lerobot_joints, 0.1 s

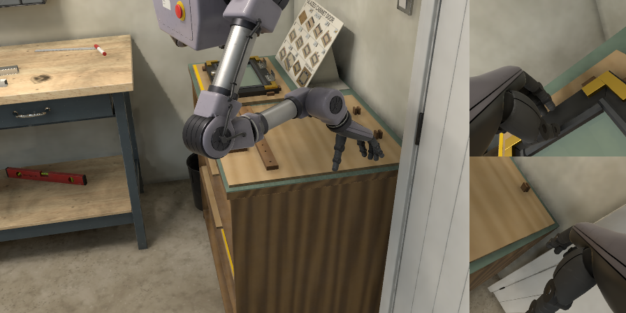R joints -42 14 136 0 -58 8, 257 -318 93, -1 -10 -100, 100 5 -2, 96, tips 15 -12 123, 26 105 124, 5 106 125, -16 106 122, -40 102 103. L joints 11 36 65 2 -62 67, 451 666 61, 0 0 -100, -34 -94 0, 20, tips 15 -29 125, 22 -65 126, 5 -65 125, -11 -40 66, -27 -38 60. Torso joints 599. Base. Camera -613 -1240 843, 42 76 -51, 86 -50 -4
{"right_j1.pos": -42.1, "right_j2.pos": 14.1, "right_j3.pos": 135.9, "right_j4.pos": 0.1, "right_j5.pos": -57.8, "right_j6.pos": 8.3, "right_grip.pos": 100, "right_thumb_x.pos": 15.0, "right_thumb_y.pos": -12.0, "right_thumb_z.pos": 123.1, "right_index_x.pos": 25.9, "right_index_y.pos": 105.4, "right_index_z.pos": 124.4, "right_middle_x.pos": 5.0, "right_middle_y.pos": 106.2, "right_middle_z.pos": 125.3, "right_ring_x.pos": -16.1, "right_ring_y.pos": 106.2, "right_ring_z.pos": 121.7, "right_little_x.pos": -39.7, "right_little_y.pos": 102.0, "right_little_z.pos": 103.2, "left_j1.pos": 11.2, "left_j2.pos": 36.3, "left_j3.pos": 64.8, "left_j4.pos": 1.6, "left_j5.pos": -62.4, "left_j6.pos": 66.7, "left_grip.pos": 21, "left_thumb_x.pos": 14.7, "left_thumb_y.pos": -29.1, "left_thumb_z.pos": 124.7, "left_index_x.pos": 22.0, "left_index_y.pos": -64.6, "left_index_z.pos": 125.8, "left_middle_x.pos": 5.0, "left_middle_y.pos": -64.6, "left_middle_z.pos": 125.5, "left_ring_x.pos": -11.3, "left_ring_y.pos": -40.4, "left_ring_z.pos": 66.1, "left_little_x.pos": -27.1, "left_little_y.pos": -37.7, "left_little_z.pos": 59.9, "t1.pos": 598.9, "forward.pos": 0.0, "left.pos": 0.0, "turn_left.pos": 0.0}

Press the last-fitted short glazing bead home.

{"right_j1.pos": -42.1, "right_j2.pos": 14.2, "right_j3.pos": 135.9, "right_j4.pos": 0.1, "right_j5.pos": -57.8, "right_j6.pos": 8.3, "right_grip.pos": 100, "right_thumb_x.pos": 15.0, "right_thumb_y.pos": -11.9, "right_thumb_z.pos": 123.1, "right_index_x.pos": 25.9, "right_index_y.pos": 105.4, "right_index_z.pos": 124.4, "right_middle_x.pos": 5.0, "right_middle_y.pos": 106.2, "right_middle_z.pos": 125.3, "right_ring_x.pos": -16.1, "right_ring_y.pos": 106.2, "right_ring_z.pos": 121.8, "right_little_x.pos": -39.7, "right_little_y.pos": 102.0, "right_little_z.pos": 103.2, "left_j1.pos": 11.6, "left_j2.pos": 35.8, "left_j3.pos": 63.3, "left_j4.pos": 1.3, "left_j5.pos": -61.1, "left_j6.pos": 66.5, "left_grip.pos": 21, "left_thumb_x.pos": 14.8, "left_thumb_y.pos": -29.3, "left_thumb_z.pos": 124.7, "left_index_x.pos": 22.0, "left_index_y.pos": -64.4, "left_index_z.pos": 126.0, "left_middle_x.pos": 5.0, "left_middle_y.pos": -64.5, "left_middle_z.pos": 126.0, "left_ring_x.pos": -11.3, "left_ring_y.pos": -40.5, "left_ring_z.pos": 66.1, "left_little_x.pos": -27.1, "left_little_y.pos": -37.7, "left_little_z.pos": 60.0, "t1.pos": 598.9, "forward.pos": 0.0, "left.pos": 0.0, "turn_left.pos": 0.0}
